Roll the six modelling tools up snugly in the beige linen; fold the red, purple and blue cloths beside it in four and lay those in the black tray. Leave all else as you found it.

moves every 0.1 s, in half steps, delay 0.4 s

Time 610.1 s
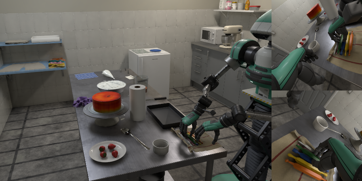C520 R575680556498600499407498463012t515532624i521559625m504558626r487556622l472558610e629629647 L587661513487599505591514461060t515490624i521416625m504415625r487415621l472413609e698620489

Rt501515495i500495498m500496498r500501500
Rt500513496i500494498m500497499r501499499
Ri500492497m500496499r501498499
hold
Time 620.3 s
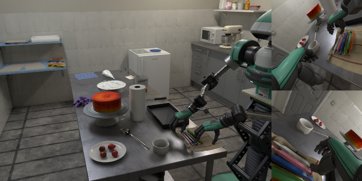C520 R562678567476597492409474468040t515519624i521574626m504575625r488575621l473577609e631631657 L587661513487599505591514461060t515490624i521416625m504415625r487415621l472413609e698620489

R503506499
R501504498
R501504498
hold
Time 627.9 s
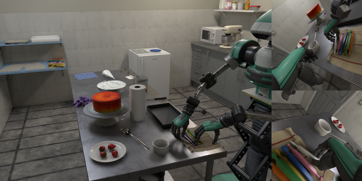C520 R564682557499600499418498442010t516533625i521558626m504558625r487553622l472553609e624625647 L587661513487599505591514461060t515490624i521416625m504415625r487415621l472413609e698620489

R500482500
R500482500
R502484501503502499500
R508486503505504493500
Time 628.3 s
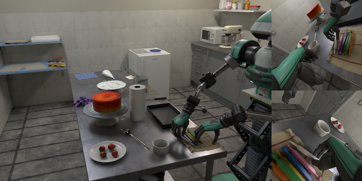C520 R564680557499600499418498442010t516533625i521558626m504558625r487553622l472553609e624624648 L587661513487599505591514461060t515490624i521416625m504415625r487415621l472413609e698620489

R516488503508508490500
R519490507509510486500
R519490507509510486500
R517492506508508488500
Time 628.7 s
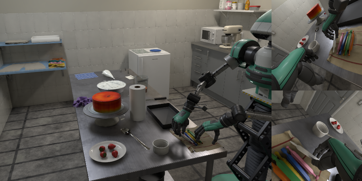C520 R565676558502600501417502444010t516533625i521558626m504558625r487553622l472553609e623623647 L587661513487599505591514461060t515490624i521416625m504415625r487415621l472413609e698620489

R513494505507506492500
R508496503504504495500
R502498501
hold
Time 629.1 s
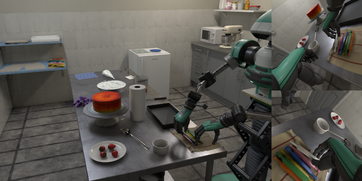C520 R569675559510599506414511450010t516533625i521558626m504558625r487553622l472553609e623622646 L587661513487599505591514461060t515490624i521416625m504415625r487415621l472413609e698620489

hold
R504500501501502496500
R505500504503504492500
R509502505504508489500
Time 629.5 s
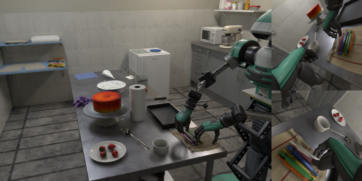C520 R570674560512599508414514451010t516533625i521558626m504558625r487553622l472553609e622622645 L587661513487599505591514461060t515490624i521416625m504415625r487415621l472413609e698620489

R511502504507510486500
R513502505508512484500
R513502505508512484500
R513504505507510486500
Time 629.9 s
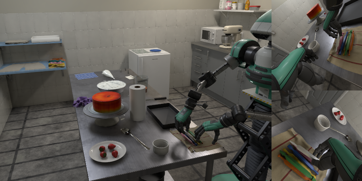C520 R571675560518598509413520455010t516533625i521558626m504558625r487553622l472553609e622622644 L587661513487599505591514461060t515490624i521416625m504415625r487415621l472413609e698620489

R513502505507510486500
R511506506506508489500
R509508503503504492500
R508508503
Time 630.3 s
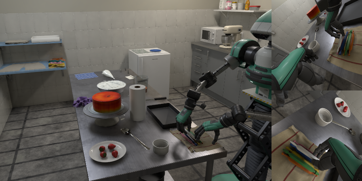C520 R574675561529595512413531463010t516533625i521558626m504558625r487553622l472553609e622621640 L587661513487599505591514461060t515490624i521416625m504415625r487415621l472413609e698620489

R504504501
hold
hold
hold
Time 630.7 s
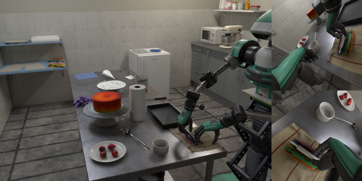C520 R576677562535593513413537467010t516533625i521558626m504558625r487553622l472553609e623621639 L587661513487599505591514461060t515490624i521416625m504415625r487415621l472413609e698620489

hold
R501498498
R501498498500502500500
R501500498
R500502500
R500504500
R500506500
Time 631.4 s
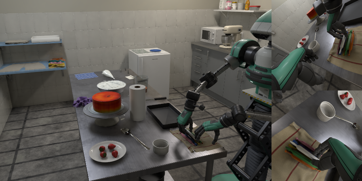C520 R576677562535593513413537467010t516533625i521558626m504558625r487553622l472553609e623621638 L587661513487599505591514461060t515490624i521416625m504415625r487415621l472413609e698620489

hold
R500502500
R500502500
R500504500
